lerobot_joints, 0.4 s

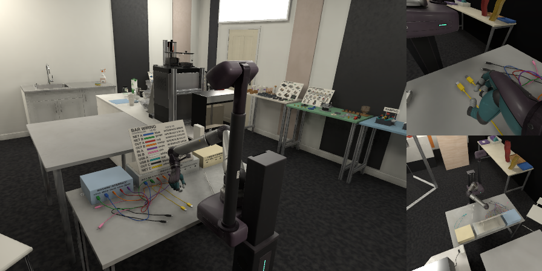R joints 33 71 59 84 152 -86 94, 430 47 69, -35 -29 -89, -57 82 -4, 8, tips 17 31 106, 18 63 108, 6 44 74, -10 40 66, -21 39 59. Torso joints 704. Base. Camera -656 796 901, 73 -59 -34, -62 -78 4
{"j1.pos": 33.0, "j2.pos": 71.0, "j3.pos": 58.6, "j4.pos": 84.5, "j5.pos": 151.9, "j6.pos": -86.1, "j7.pos": 94.4, "grip.pos": 8, "thumb_x.pos": 17.0, "thumb_y.pos": 30.7, "thumb_z.pos": 106.3, "index_x.pos": 17.6, "index_y.pos": 63.4, "index_z.pos": 108.1, "middle_x.pos": 6.3, "middle_y.pos": 43.5, "middle_z.pos": 74.1, "ring_x.pos": -9.9, "ring_y.pos": 40.5, "ring_z.pos": 66.1, "little_x.pos": -21.1, "little_y.pos": 38.8, "little_z.pos": 59.3, "t1.pos": 704.3, "forward.pos": 0.0, "left.pos": 0.0, "turn_left.pos": 0.0}

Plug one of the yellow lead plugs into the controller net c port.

{"j1.pos": 46.9, "j2.pos": 80.0, "j3.pos": 66.3, "j4.pos": 94.3, "j5.pos": 146.4, "j6.pos": -73.7, "j7.pos": 113.3, "grip.pos": 8, "thumb_x.pos": 16.2, "thumb_y.pos": 30.2, "thumb_z.pos": 106.0, "index_x.pos": 17.6, "index_y.pos": 63.0, "index_z.pos": 108.1, "middle_x.pos": 6.2, "middle_y.pos": 43.7, "middle_z.pos": 74.4, "ring_x.pos": -9.9, "ring_y.pos": 40.6, "ring_z.pos": 65.4, "little_x.pos": -20.9, "little_y.pos": 38.9, "little_z.pos": 58.6, "t1.pos": 704.5, "forward.pos": 0.2, "left.pos": 0.1, "turn_left.pos": 0.0}
